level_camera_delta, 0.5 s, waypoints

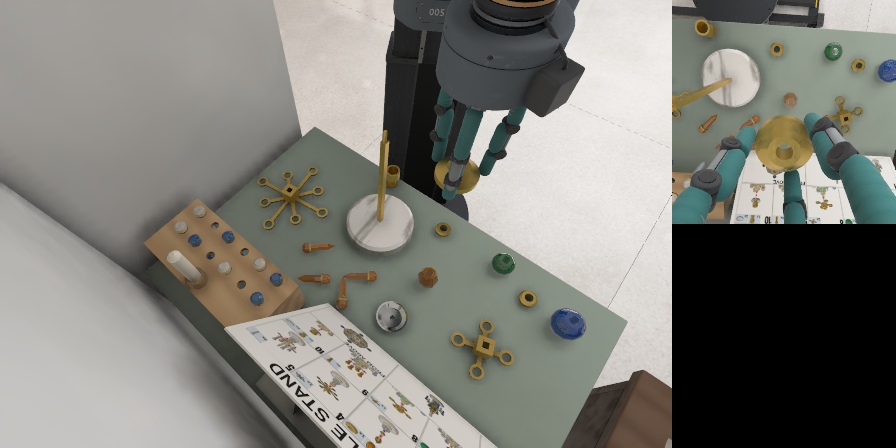R 128 384 297, 0 100 -1, 100 0 8, 54. Base. Camera 706, -6 86 50, 100 7 0

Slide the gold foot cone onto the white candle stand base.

R478467535502506499495 B500500500
